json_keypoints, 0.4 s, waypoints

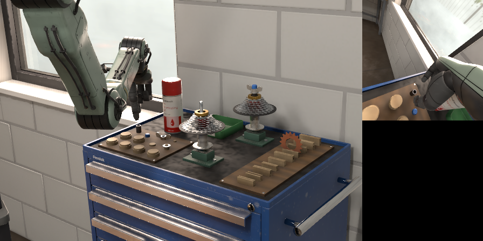R 474 561 71, 0 -1 -100, 48 88 -1, 29, tips 19 23 148, 19 89 150, 8 52 89, -14 48 79. Base. Camera -190 -1109 656, 42 85 -33, 89 -45 -5
{"arm": {"points": [473.8, 561.9, 191.3, 462.5, 539.4, 71.4, 485.8, 582.1, 71.1], "thumb": [19.2, 23.1, 148.4], "index": [19.4, 89.2, 150.0], "middle": [8.1, 52.5, 89.0], "ring": [-13.7, 48.3, 79.4]}, "base": [0.0, 0.0, 0.000]}

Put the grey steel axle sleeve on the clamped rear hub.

{"arm": {"points": [478.7, 560.6, 149.3, 467.1, 539.5, 29.3, 490.1, 581.9, 29.3], "thumb": [19.3, 22.4, 148.4], "index": [19.2, 88.7, 150.0], "middle": [8.1, 52.0, 87.8], "ring": [-13.8, 48.8, 78.8]}, "base": [-0.1, 0.0, 0.000]}
